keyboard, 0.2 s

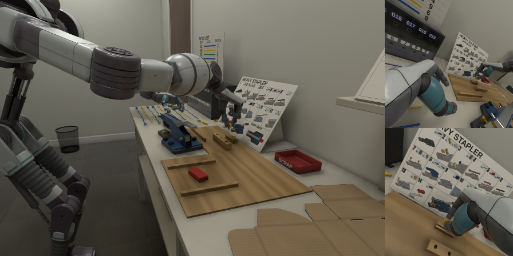R 169 301 1042, 0 100 1, 95 0 31, 0, tips 21 46 153, 24 72 155, 9 56 78. L -95 301 1308, 28 44 -85, -95 0 -31, 34, tips 21 -20 153, 21 -95 154, 9 -55 93. Camera 385, 0 30 96, 100 0 0

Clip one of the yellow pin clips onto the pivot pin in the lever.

R> a5 r7 s1
